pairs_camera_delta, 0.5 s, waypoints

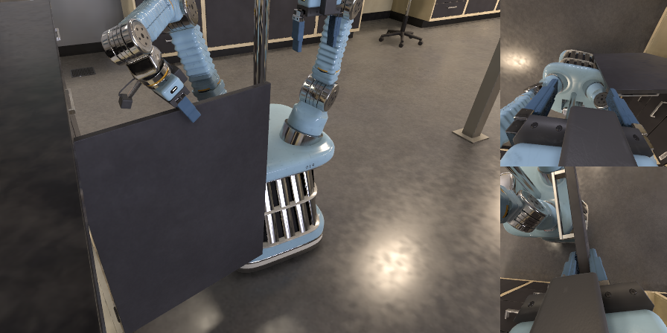R -145 -130 872, 42 50 76, 62 46 -64, 24. L 164 -313 920, -1 81 58, -90 24 -36, 94. Camera 1203, 1 -82 -58

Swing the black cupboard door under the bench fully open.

R: position x=-3 y=-5 z=+7 rotation rx=+0.1 ry=-0.9 rz=-0.5 grip=-4 | L: position x=+0 y=-1 z=+0 rotation rx=-0.1 ry=+0.0 rz=+0.0
